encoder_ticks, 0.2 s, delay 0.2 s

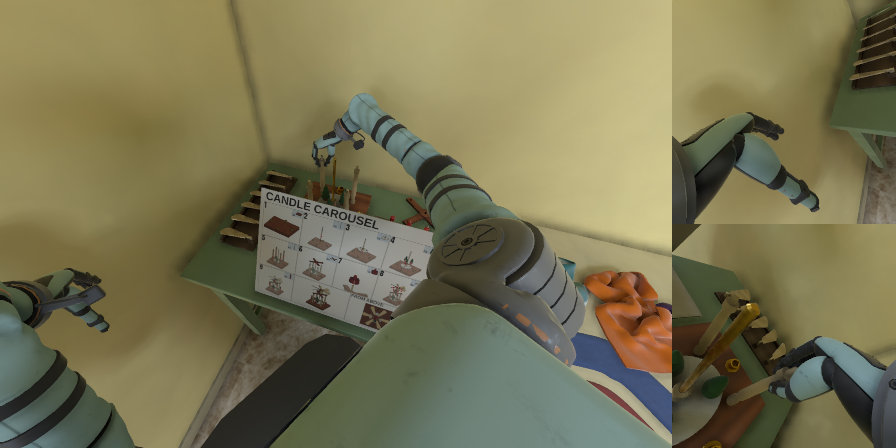R joints 42 59 -18 60 117 -83 -32, 564 -440 170, 6 3 -100, 69 72 6, 6, tips 13 31 105, 20 51 106, 6 47 106. L joints 31 0 -5 128 65 -160 81, 441 154 227, 0 0 -100, -100 0 0, 81, tips 13 10 103, 18 -89 104, 3 -90 105. Torso joints 304. Base. Head -41 49. Camera 86 -54 626, 44 -43 -78, -66 -75 4
2524,2722,1844,2729,3376,1099,1686,6,13,31,105,20,51,106,6,47,106,2396,2048,1987,3503,2785,230,2971,81,13,10,103,18,-89,104,3,-90,105,304,0,0,2048,1579,2602

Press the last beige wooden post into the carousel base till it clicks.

2520,2713,1844,2719,3369,1107,1672,0,13,35,104,19,50,105,6,46,105,2396,2048,1987,3503,2785,230,2971,81,13,10,103,18,-89,104,3,-90,105,304,0,0,2048,1580,2602
